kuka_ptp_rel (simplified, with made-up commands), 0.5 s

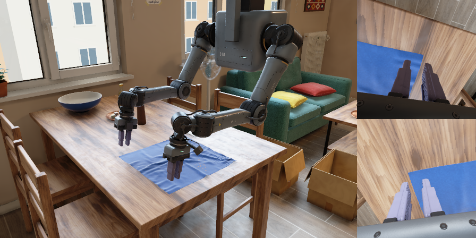R joints 29 -1 -4 70 -27 -89 -54, 623 -179 68, 19 0 -98, -98 9 -19, 23. L joints 28 0 -1 72 -30 -89 -53, 618 199 68, 19 -1 -98, 98 11 19, 23. Torso joints 516. Base. Camera 1178 957 658, -57 -74 -36, -79 62 -2

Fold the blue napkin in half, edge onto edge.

R: PTP_REL {A1 4.86, A2 0.53, A3 -0.92, A4 -7.66, A5 -0.94, A6 2.12, A7 -3.18}
L: PTP_REL {A1 4.84, A2 0.84, A3 -1.25, A4 -7.68, A5 -1.02, A6 2.17, A7 -3.34}
